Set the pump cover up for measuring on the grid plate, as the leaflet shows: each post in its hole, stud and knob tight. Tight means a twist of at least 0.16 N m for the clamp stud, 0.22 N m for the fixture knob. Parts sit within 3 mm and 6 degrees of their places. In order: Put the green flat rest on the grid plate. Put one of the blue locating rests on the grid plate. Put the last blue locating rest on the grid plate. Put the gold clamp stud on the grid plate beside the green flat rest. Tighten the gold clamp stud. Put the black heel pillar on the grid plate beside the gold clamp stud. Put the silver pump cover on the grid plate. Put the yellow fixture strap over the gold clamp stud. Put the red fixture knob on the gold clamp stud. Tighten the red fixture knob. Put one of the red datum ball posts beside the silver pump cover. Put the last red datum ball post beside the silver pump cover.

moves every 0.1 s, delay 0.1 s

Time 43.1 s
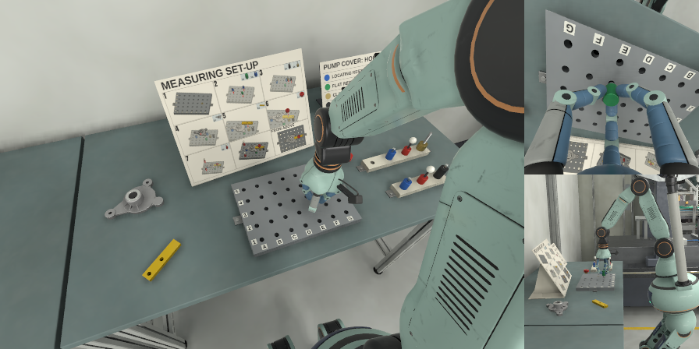C552 R533641337500600500401500484016t500483646i514507646m486508646e542513281 E482552

R500505500
R500505500
R500505500
R500505500
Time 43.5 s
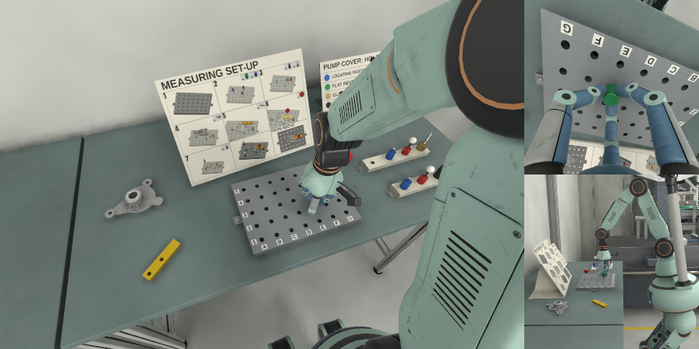C552 R533644337500600500401500484016t500483646i514508646m486508647e542514283 E482552

R500505500
R500503500
R500501500
hold
